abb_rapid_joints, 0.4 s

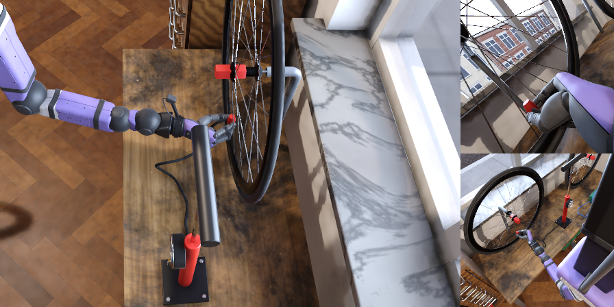R joints -74 0 94 -5 -7 82, 104 590 139, -44 89 -13, 89 45 10, 16, tips 16 27 123, 17 58 122, 7 57 123, -8 29 64, -17 31 56. Torso joints 200. Base. Camera 830 351 1282, -47 17 -86, 11 98 13
MoveAbsJ [-74.3,0.2,94.4,-5.1,-7.1,81.5], vmax, fine, tool0;
g_MoveTo 15.6;
Set_thumb [15.9,27.2,122.7];
Set_index [17.2,58.3,121.6];
Set_middle [6.8,57.4,122.9];
Set_ring [-7.7,28.5,63.8];
Set_little [-17.2,30.8,56.3];
Set_torso [200.1];
Set_base [0.0,0.0,0.0];

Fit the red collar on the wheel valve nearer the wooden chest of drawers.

MoveAbsJ [-74.7,0.2,93.3,-4.7,-6.1,81.5], vmax, fine, tool0;
g_MoveTo 1.2;
Set_thumb [20.6,69.7,100.3];
Set_index [19.8,38.2,114.6];
Set_middle [4.4,37.5,111.9];
Set_ring [-8.0,28.5,62.9];
Set_little [-16.1,30.9,57.6];
Set_base [0.1,0.0,0.0];
